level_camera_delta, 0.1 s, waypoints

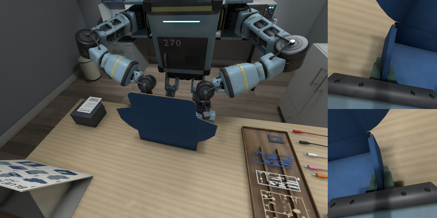R -124 581 482, -13 90 -42, -96 0 28, 9. L 111 581 415, -12 90 -42, -96 0 28, 9. Base. Camera 602, -5 70 72, 100 7 0

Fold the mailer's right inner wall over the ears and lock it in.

R502489501498500500515 L500490500498501501512 B500500500
